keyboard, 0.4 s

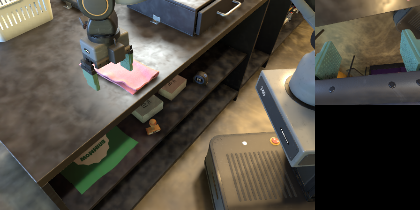R -119 411 466, -1 100 -6, 69 5 72, 92. Camera 1322, -1 75 66, 100 1 0

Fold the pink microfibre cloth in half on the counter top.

> d19 f38 w36 i2 q3 l1 x35
